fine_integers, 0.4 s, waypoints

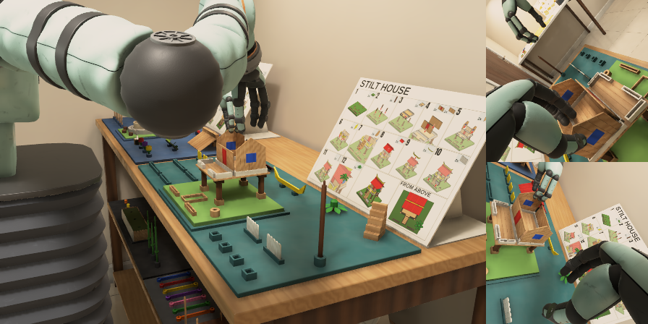R 410 -191 228, 1 1 -100, 80 60 1, 40, tips 13 13 104, 18 66 105, 3 65 106. L 483 63 166, 1 -10 -100, 8 99 -10, 22, tips 13 -22 104, 18 -57 105, 4 -57 105. Base. Camera 77 -902 388, 40 87 -28, 91 -41 0
41006,-19139,22798,13962,28105,144,4020,1277,1272,10430,1778,6562,10528,335,6541,10555,48260,6271,16585,1248,31171,-1514,2156,1257,-2246,10415,1801,-5655,10515,384,-5669,10541,0,0,0

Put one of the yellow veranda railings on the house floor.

41007,-19130,22799,13961,28104,145,4050,1282,1246,10430,1775,6532,10530,337,6549,10551,48221,6503,18534,1270,31167,-1516,2183,1276,-2306,10411,1798,-5613,10511,388,-5627,10536,-3,7,0
